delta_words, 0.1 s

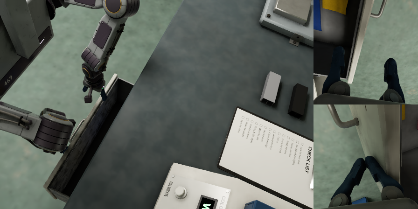R -199 1125 370, 22 97 -10, 89 -24 -38, 0. L -95 1028 583, 0 100 0, -92 0 40, 72. Base. Camera 1303, 13 87 47, 99 -15 0

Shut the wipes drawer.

R right 61 near 26 tipnear 3 tipright 7 L right 1 B500500500
